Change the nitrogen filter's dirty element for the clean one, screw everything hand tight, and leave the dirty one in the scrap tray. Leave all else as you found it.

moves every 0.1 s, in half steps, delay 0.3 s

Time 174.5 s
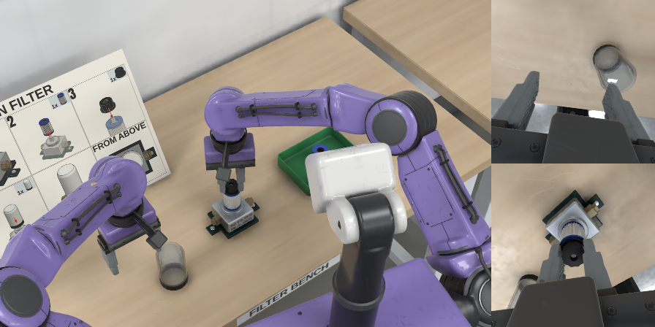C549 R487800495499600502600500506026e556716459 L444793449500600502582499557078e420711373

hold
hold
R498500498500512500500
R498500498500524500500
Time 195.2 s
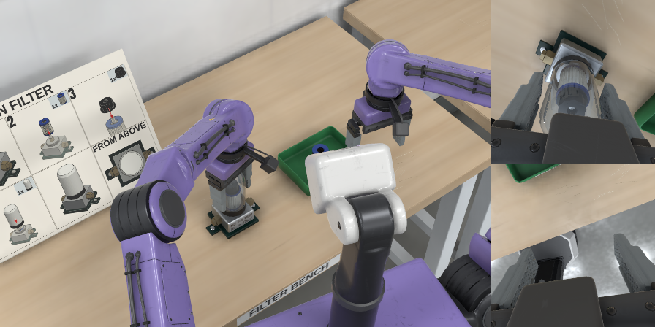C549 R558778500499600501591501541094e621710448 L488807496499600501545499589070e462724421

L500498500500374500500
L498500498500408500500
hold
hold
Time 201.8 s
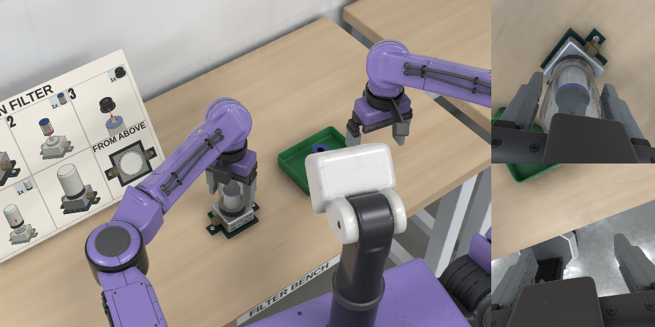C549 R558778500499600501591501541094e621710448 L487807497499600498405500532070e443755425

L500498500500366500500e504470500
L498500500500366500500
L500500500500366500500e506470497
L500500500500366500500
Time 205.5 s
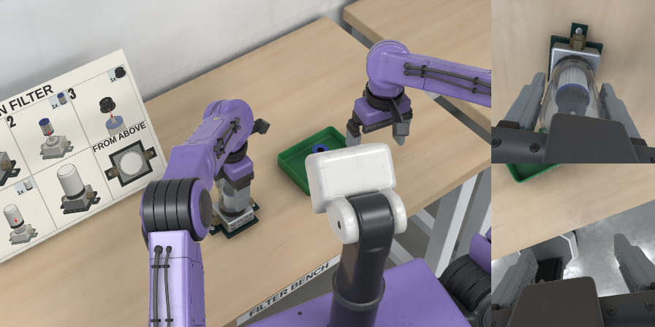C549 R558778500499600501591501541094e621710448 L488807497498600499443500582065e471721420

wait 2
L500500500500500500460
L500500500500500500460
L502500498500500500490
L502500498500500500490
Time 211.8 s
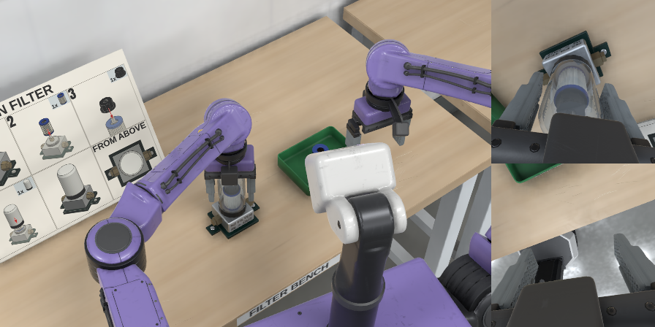C549 R558778500499600501591501541094e621710448 L487808497500600498402499479070e443752424

L500498500500366500500
L500500500500364500500
L500500500500364500500e510468497
L500500500500366500500
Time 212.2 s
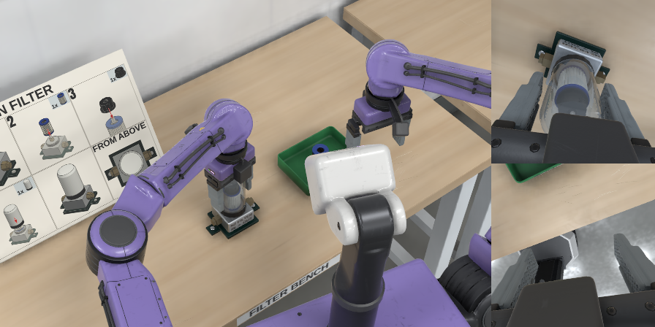C549 R558778500499600501591501541094e621710448 L486808496501600498445499416070e444747424

L500498500500366500500
L500498500500366500500e516468496
L500500498500364500500
L500500498500364500500
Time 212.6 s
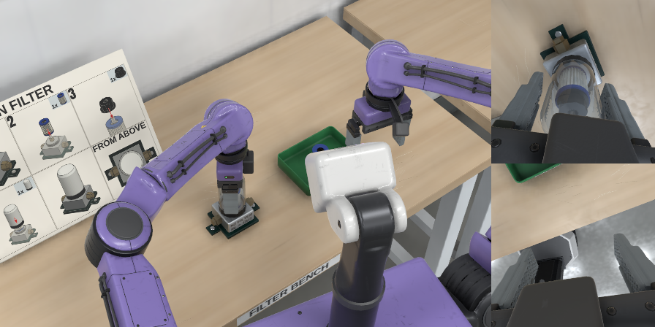C549 R558778500499600501591501541094e621709448 L486808496502600500519499402070e446741424

L500500498500366500500e520468496
L500498500500366500500
L498498500500388500500
L498498500500430500500
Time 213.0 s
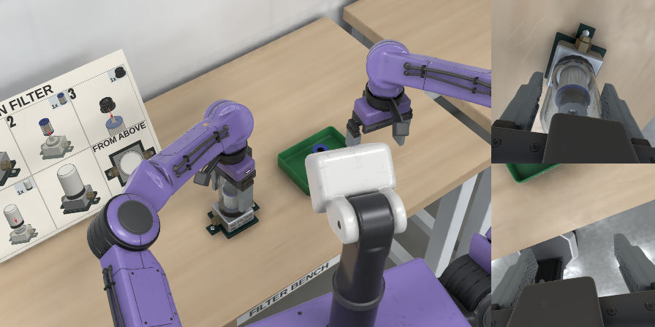C549 R558778500499600501591501541094e621710448 L487808495501600501583500444070e450735423

L500500500500468500500
hold
L500500500
hold
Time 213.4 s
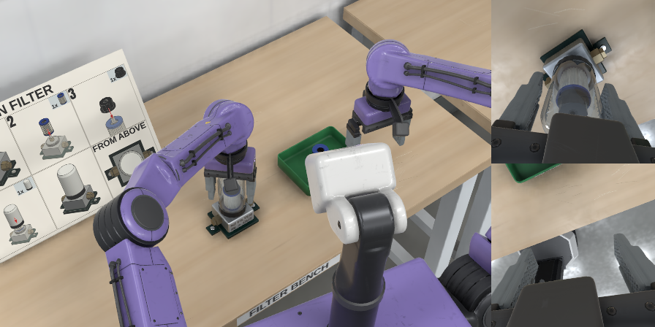C549 R558778500499600501591501541094e621710448 L487808495501600502600500490070e452732423

L500500500500502500460
L500500500500502500460
L500500500500500500460
L498500500500500500490
L498500500500500500490
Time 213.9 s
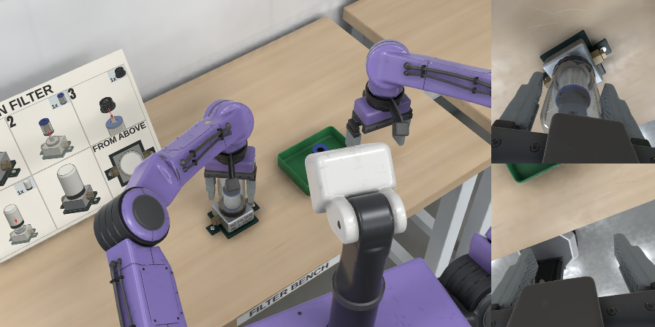C549 R558778500499600501591501541094e621710448 L487808495501600502600499491055e453732423

L498500500500500500490
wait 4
L498500500500536500500
L498500500500570500500e482520502
L498500500500600500500
L498500500500608500500
L498502500500610500500e480530502
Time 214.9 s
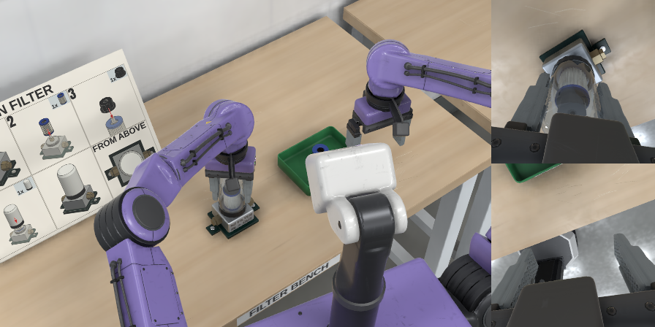C549 R559778500499600501591501541094e621710448 L487808495501600502598499482055e452733423

L498502500500612500500
L498502500500612500500
L498502500500606500500e484530502
L498500500500574500500
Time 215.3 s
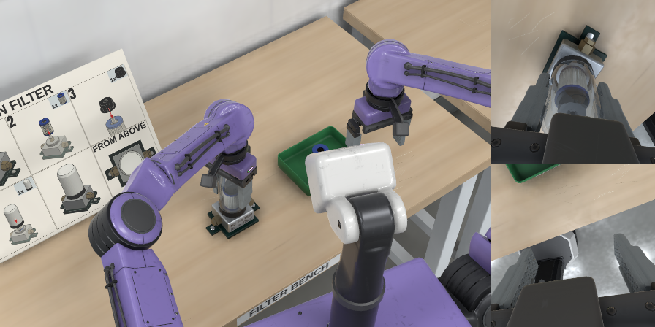C549 R559778500499600501591501541094e621710448 L487808495502600501570499429055e448737423

L498500500500540500500
hold
hold
hold
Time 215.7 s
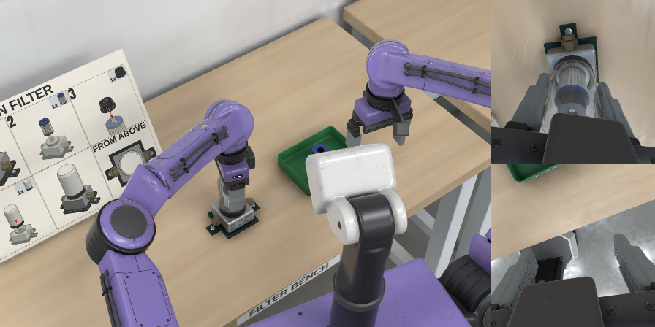C549 R559778500499600501591501541094e621710448 L487808496502600500523499403055e446741424

L498500500500512500500
L498502500500522500500
L498502500500532500500
L498502500500534500500
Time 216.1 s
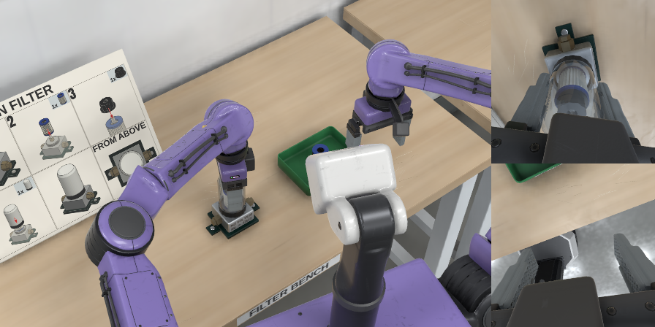C549 R559778500499600501591501541094e621710448 L487808496502600500520499402055e446741424

L498502500500536500500
L498500500500536500500
L498500500500536500500
L498500500500534500500
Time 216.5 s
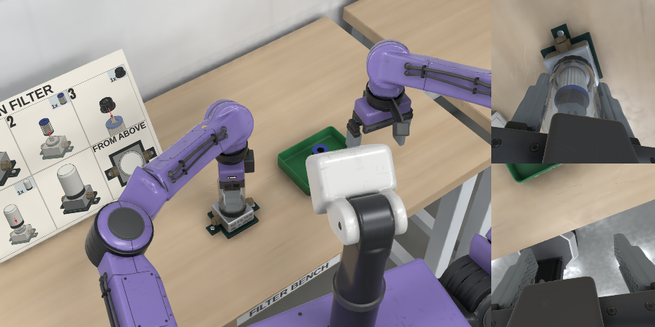C549 R559778500499600501591501541094e621710448 L487808496502600499504499400055e446742424

L498500500500526500500
hold
hold
hold
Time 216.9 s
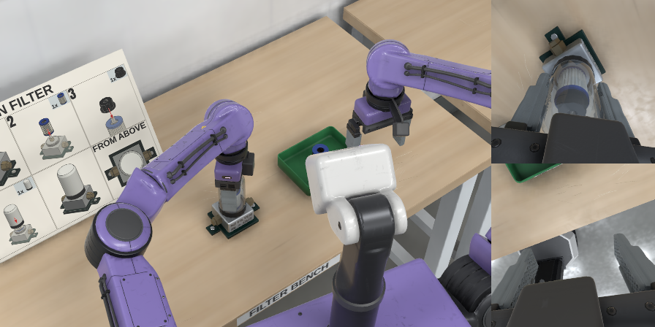C549 R559778500499600501591501541094e621710448 L486808496501600499485499401055e445743424

hold
L498500500500518500500e496512500
L498500500500530500500
L498500500500542500500
L498500500500548500500
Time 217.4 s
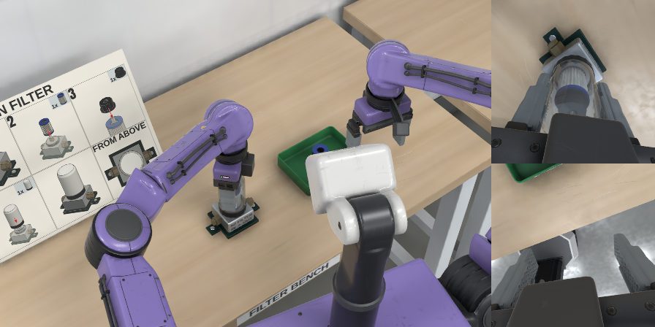C549 R559778500499600501591501541094e621710448 L486808496502600499482499402055e445743424

L498500498500544500500
hold
hold
hold
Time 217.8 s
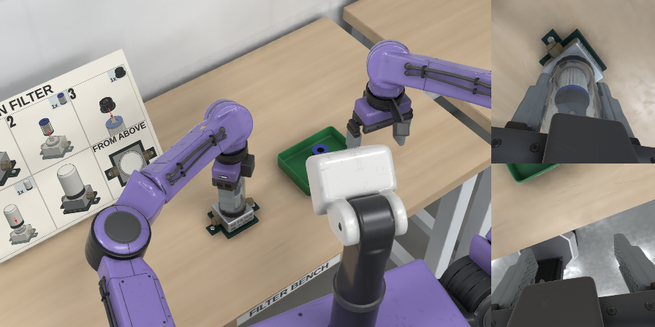C549 R559778500498600501591501541094e621710448 L487808496502600499475499403055e445745424

hold
hold
L498500500500502500519
L498498500500498500500
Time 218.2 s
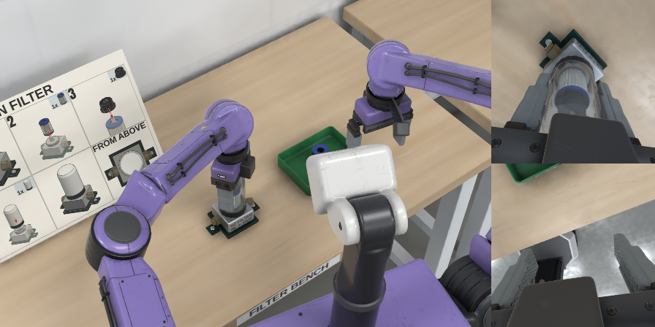C549 R559778500499600501591501541094e621710448 L487808496501600499462499407056e445745424

L500498500500496500500
L502494500500498500507
L502476500
L502454500500500500506
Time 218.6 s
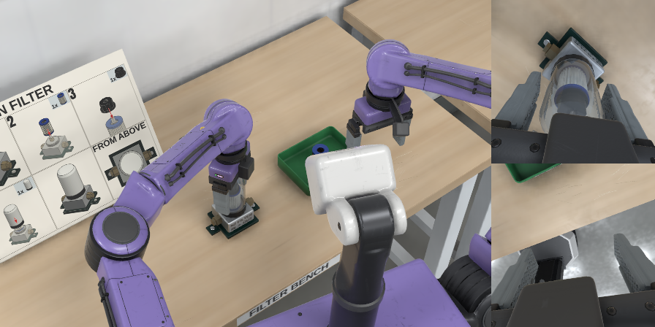C549 R558778500499600501591501541094e621710448 L486808496501600499462499408075e445745424

L500436500e504474496
L500430500500500500506
L500428500
L496428496500498500500
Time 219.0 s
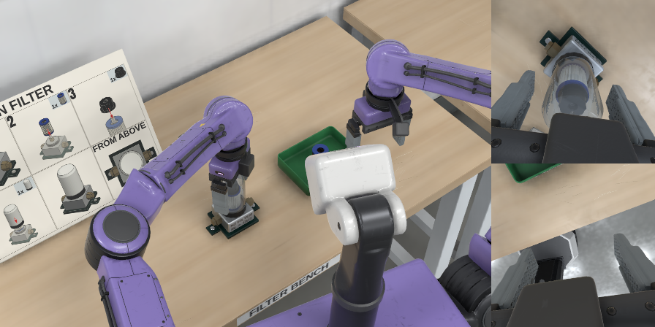C549 R558778500499600501591501541094e621710448 L486803496501600499463499407088e445742423

L481416476500484500500
L463410452500468500500e458442458
L449424435500454500500
L440448428500450500500
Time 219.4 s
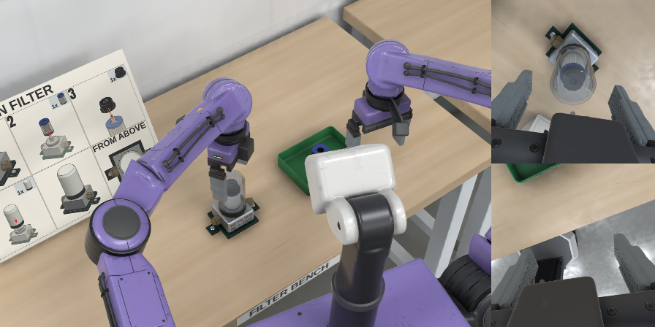C549 R558778500499600501591501541094e621710448 L486791496501600499463499407094e446736422

L440468428498448498500
L443478429498448498500
L443480429498450498500e443470433
L443480429498450500500
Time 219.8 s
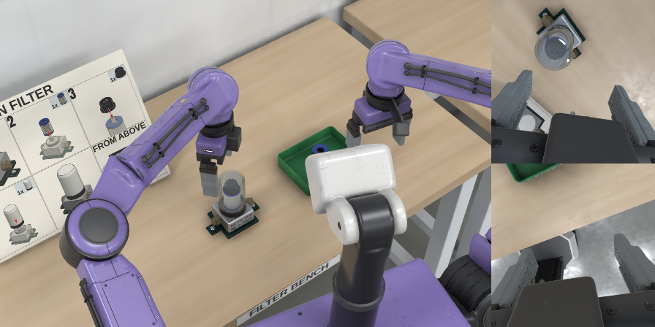C549 R558778500499600501591501541094e621710448 L478779486501600500486500401094e435727412

L443480429498450500500
L443480429498450500500
L443480429498448500500e458480426
L442480427498448500500
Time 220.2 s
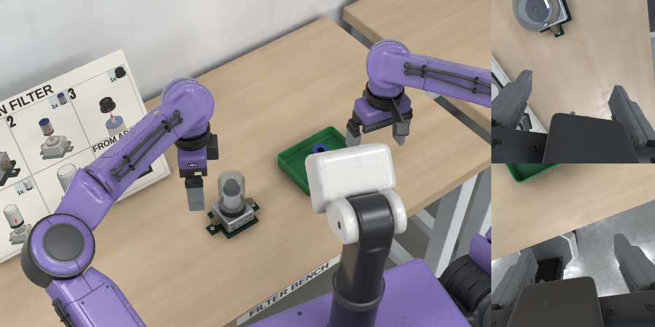C549 R558778500499600501591501541094e621710448 L469776474502600501515500401094e426722400

L442478427498448500500
L442478427498450500500
L443480429498450500500
L447482433498452500500e474498424
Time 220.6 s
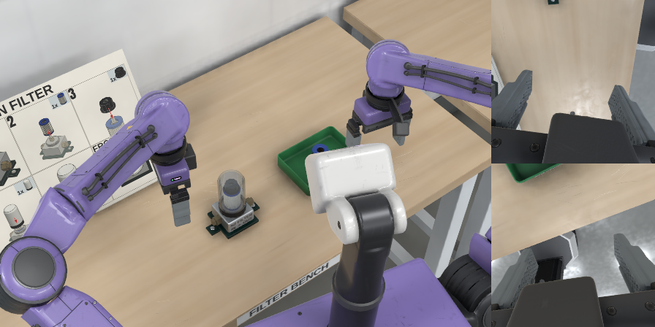C549 R558778500499600501591501541094e621710448 L459772463502600501543500410094e419719387

L463488452498466500500
hold
hold
L498500498498498500500
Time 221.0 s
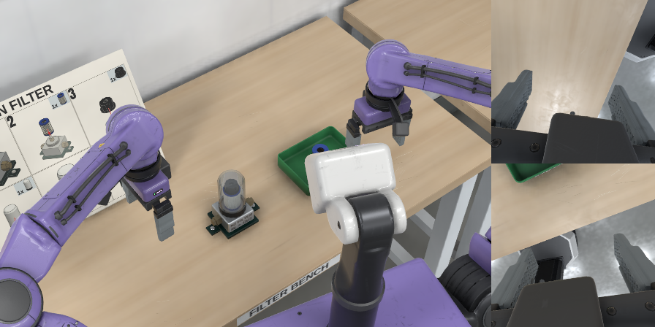C549 R558778500499600501591501541094e621710448 L450769451502600502566500425094e415718374

hold
hold
hold
L500500500
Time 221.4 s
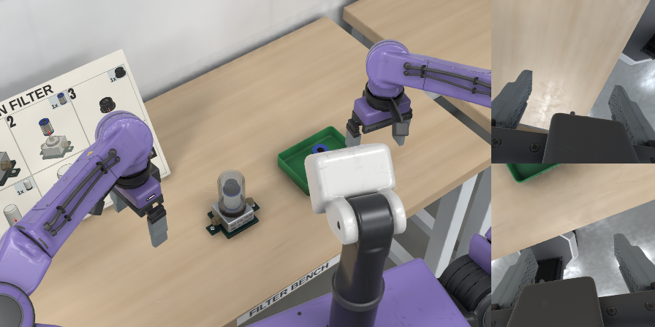C549 R558778501499600501591501541094e621710448 L449768449502600501570499429094e414718373

hold
hold
hold
hold
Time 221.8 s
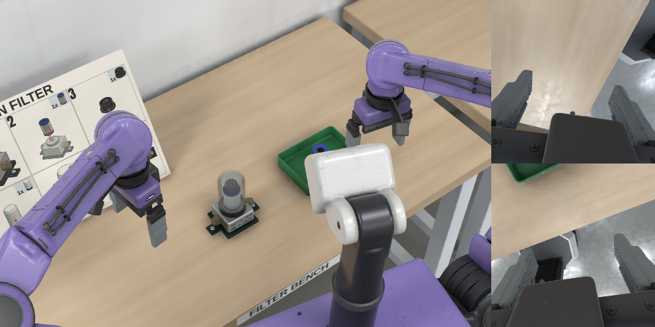C549 R558778500499600501591501541094e621710448 L449768449502600501570499429094e414718373

hold
hold
hold
hold
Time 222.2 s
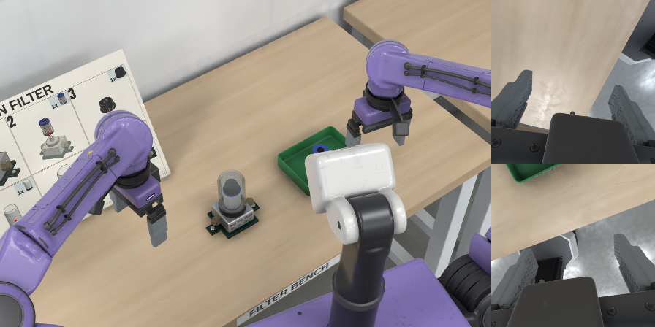C549 R558778500499600501591501541094e621710448 L449768449502600501570499429094e414718373

hold
hold
hold
hold
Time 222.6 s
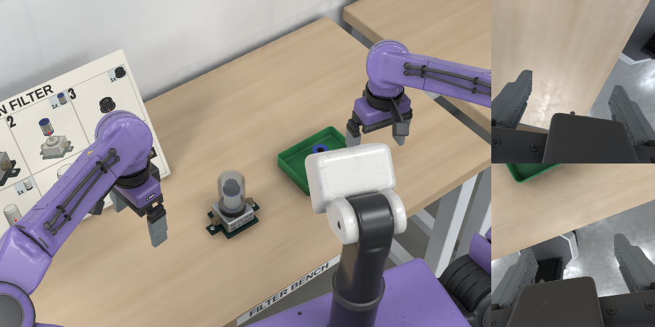C549 R558778500499600501591501541094e621710448 L449768449502600501570499429094e414718373

done
